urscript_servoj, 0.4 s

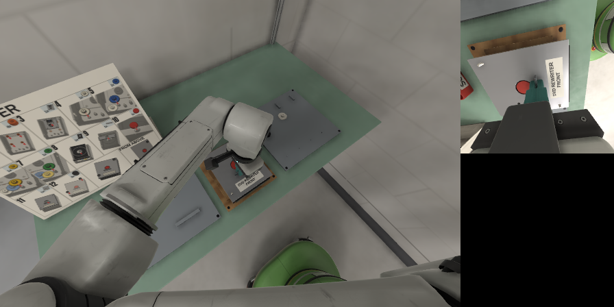R joints -68 81 113 126 -68 -77 28, 621 30 56, 0 0 -100, -100 1 0, 3. Torso joints 508. Base. Head -34 64. Camera 493 160 540, 36 -25 -90, -57 -82 0
servoj([-1.1849, 1.4093, 1.9760, 2.1970, -1.1913, -1.3510, 0.4897])
rq_move(246)
set_torso([0.508])
set_base([0.000, 0.000, 0.0000])
set_head([-0.6019, 1.1190])

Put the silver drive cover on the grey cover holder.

servoj([-1.1875, 1.4198, 1.9611, 2.2078, -1.2055, -1.3582, 0.4881])
rq_move(254)
set_base([0.000, 0.000, 0.0001])
